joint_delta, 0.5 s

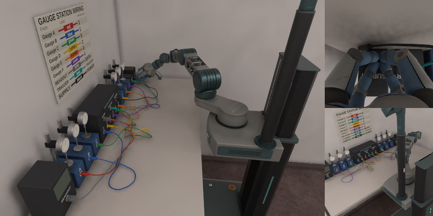R joints 36 30 74 43 -52 25 -73, 658 -538 897, 78 0 -62, 43 72 54, 7, tips 0 -13 158, 13 0 158, 0 13 158, -13 0 158. Torso joints 593. Base. Camera 287 956 1566, 11 -85 -52, -99 -13 0

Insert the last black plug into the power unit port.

R495516515515499482480499t500500499i500500499m500499500r500500500
